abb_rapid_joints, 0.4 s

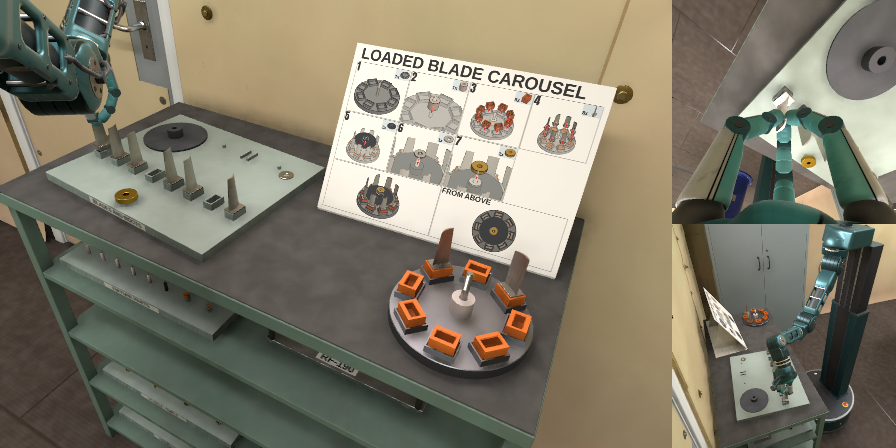R joints -26 46 63 35 -88 122, 556 302 102, 0 0 -100, -2 -100 0, 3, tips 0 -10 153, 8 5 151, -9 5 152. Torso joints 723. Base. Camera -165 -396 523, 77 22 -59, 30 -95 4
MoveAbsJ [-25.9,45.6,62.6,35.1,-88.0,122.4], vmax, fine, tool0;
g_MoveTo 3.0;
Set_thumb [0.0,-9.6,153.0];
Set_index [8.5,4.9,151.2];
Set_middle [-8.7,5.0,151.9];
Set_torso [723.4];
Set_base [0.0,0.0,0.0];

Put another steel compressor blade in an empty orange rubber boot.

MoveAbsJ [-25.7,46.3,73.2,34.0,-94.8,131.6], vmax, fine, tool0;
g_MoveTo 21.6;
Set_thumb [0.0,18.4,135.0];
Set_index [-17.6,-11.1,130.2];
Set_middle [18.4,-13.1,128.8];
